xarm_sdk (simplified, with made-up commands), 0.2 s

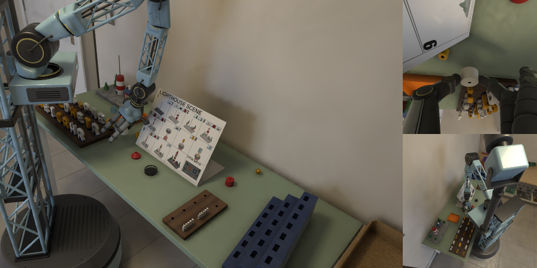R 362 115 67, -33 29 -90, -75 -66 6, 36, tips 0 -32 176, 30 112 168, 0 28 178, -30 112 167. Base. Camera 331 -1312 951, 24 81 -54, 97 -24 8
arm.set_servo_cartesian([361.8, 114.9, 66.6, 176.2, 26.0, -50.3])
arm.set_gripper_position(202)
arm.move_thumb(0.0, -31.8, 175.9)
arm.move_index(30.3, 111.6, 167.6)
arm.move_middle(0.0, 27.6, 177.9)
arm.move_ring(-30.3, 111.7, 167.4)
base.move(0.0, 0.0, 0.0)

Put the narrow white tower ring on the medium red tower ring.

arm.set_servo_cartesian([365.3, 155.3, 113.5, 176.1, 26.1, -50.7])
arm.set_gripper_position(118)
arm.move_thumb(0.0, -23.9, 174.0)
arm.move_index(30.3, 105.6, 171.6)
arm.move_middle(0.0, 15.2, 174.9)
arm.move_ring(-30.3, 103.7, 172.4)
base.move(0.1, 0.0, 0.0)
